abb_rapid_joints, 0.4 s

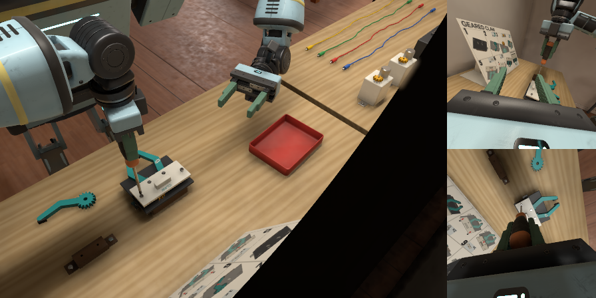R joints 128 13 -92 109 -79 87 -165, 386 12 213, 0 0 -100, -99 15 0, 29. L joints -12 115 -12 123 -126 -56 12, 396 261 197, 42 -91 0, -91 -42 -1, 60. Torso joints 412. Base. Camera 838 -115 688, -53 42 -74, 60 80 2
T_ROB_R: MoveAbsJ [128.4,12.7,-92.3,108.9,-78.7,86.7,-165.5], vmax, fine, tool0;
T_ROB_R: g_MoveTo 28.8;
T_ROB_L: MoveAbsJ [-12.1,114.9,-12.1,123.4,-126.0,-56.1,12.4], vmax, fine, tool0;
T_ROB_L: g_MoveTo 60.3;
Set_torso [411.9];
Set_base [0.0,0.0,0.0];

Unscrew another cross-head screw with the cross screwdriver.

T_ROB_R: MoveAbsJ [128.8,12.5,-92.8,108.6,-78.3,86.2,-153.5], vmax, fine, tool0;
T_ROB_R: g_MoveTo 0.0;
T_ROB_L: MoveAbsJ [-12.2,114.9,-12.0,123.4,-126.0,-56.1,12.4], vmax, fine, tool0;
